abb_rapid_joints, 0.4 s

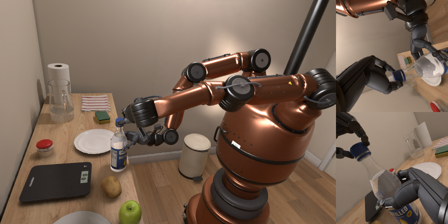R joints 6 96 12 67 2 -70 53, 688 -41 124, 86 50 -13, 50 -86 0, 57, tips 13 5 104, 18 75 105, 4 75 105, -10 75 102. L joints -11 96 -75 22 -60 -82 19, 685 -38 235, 58 -48 -66, 59 81 -7, 15, tips 13 -20 104, 13 -58 105, 5 -38 52, -8 -36 47. Torso joints 262. Camera 790 641 650, -35 -81 -46, -94 32 13
T_ROB_R: MoveAbsJ [6.1,96.3,12.0,66.7,2.1,-70.0,53.0], vmax, fine, tool0;
T_ROB_R: g_MoveTo 57.4;
T_ROB_R: Set_thumb [13.0,5.0,104.5];
T_ROB_R: Set_index [17.6,74.7,105.5];
T_ROB_R: Set_middle [3.9,75.2,105.2];
T_ROB_R: Set_ring [-10.0,75.2,102.1];
T_ROB_L: MoveAbsJ [-11.0,96.4,-75.1,21.9,-59.8,-81.9,18.8], vmax, fine, tool0;
T_ROB_L: g_MoveTo 15.2;
T_ROB_L: Set_thumb [13.1,-20.4,104.2];
T_ROB_L: Set_index [13.4,-58.3,105.1];
T_ROB_L: Set_middle [5.1,-38.1,52.2];
T_ROB_L: Set_ring [-8.4,-35.8,46.9];
Set_torso [262.0];

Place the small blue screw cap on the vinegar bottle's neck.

T_ROB_R: MoveAbsJ [6.1,96.3,12.0,66.7,2.1,-69.9,53.0], vmax, fine, tool0;
T_ROB_R: g_MoveTo 42.5;
T_ROB_R: Set_thumb [15.9,46.4,93.4];
T_ROB_R: Set_index [17.3,49.9,102.4];
T_ROB_R: Set_middle [3.4,61.5,103.1];
T_ROB_R: Set_ring [-9.6,68.3,102.1];
T_ROB_L: MoveAbsJ [-10.2,96.6,-75.1,20.4,-59.8,-81.7,19.5], vmax, fine, tool0;
T_ROB_L: g_MoveTo 30.1;
T_ROB_L: Set_thumb [12.9,-9.4,104.3];
T_ROB_L: Set_index [13.3,-68.6,105.2];
T_ROB_L: Set_middle [5.1,-37.1,57.2];
T_ROB_L: Set_ring [-8.4,-34.8,50.9];
